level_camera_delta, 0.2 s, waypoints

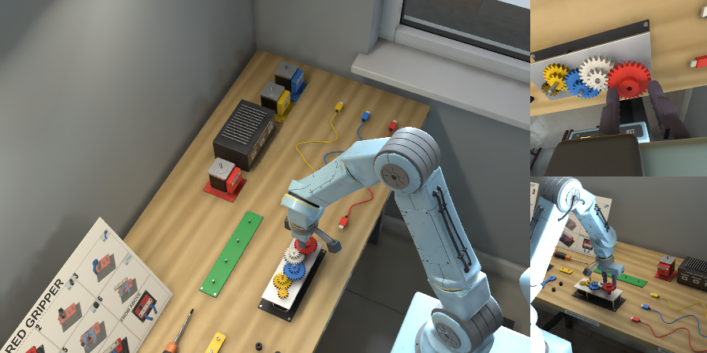R 40 1489 862, 0 100 1, 47 -1 88, 33. Camera 1603, -3 81 58, 100 4 0

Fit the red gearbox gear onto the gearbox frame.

R509472495500500500539
